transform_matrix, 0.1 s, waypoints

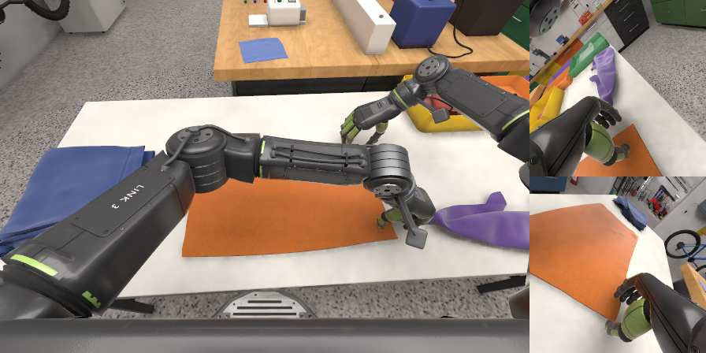R 539 -274 37, 0 0 -100, -6 100 0, 42, tips 15 18 124, 21 75 126, 4 76 125, -12 76 122, -27 78 109. L 295 -296 36, 0 0 -100, -6 100 0, 43, tips 15 -18 124, 21 -75 125, 4 -76 125, -13 -76 122, -27 -79 110. Base. Head 0 55. Camera 95 -3 513, 57 0 -82, 0 -100 0
right matrix: -0.998 -0.064 0.002 0.539 -0.064 0.998 0.001 -0.274 -0.002 0.001 -1.000 0.037; gripper: 0.042; thumb: 0.015 0.018 0.124; index: 0.021 0.075 0.126; middle: 0.004 0.076 0.125; ring: -0.012 0.076 0.122; little: -0.027 0.078 0.109
left matrix: -0.998 -0.062 0.003 0.295 -0.062 0.998 0.002 -0.296 -0.003 0.001 -1.000 0.036; gripper: 0.043; thumb: 0.015 -0.018 0.124; index: 0.021 -0.075 0.125; middle: 0.004 -0.076 0.125; ring: -0.013 -0.076 0.122; little: -0.027 -0.079 0.110
base: 0.000 0.000 0.000
head: -0.001 0.961

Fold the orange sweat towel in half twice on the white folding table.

right matrix: -0.998 -0.062 0.003 0.537 -0.062 0.998 0.000 -0.273 -0.003 0.000 -1.000 0.026; gripper: 0.043; index: 0.021 0.076 0.126; ring: -0.013 0.077 0.122; little: -0.027 0.079 0.109
left matrix: -0.998 -0.068 -0.004 0.294 -0.068 0.998 0.001 -0.296 0.003 0.002 -1.000 0.025; gripper: 0.042; middle: 0.004 -0.075 0.125
head: -0.009 0.961
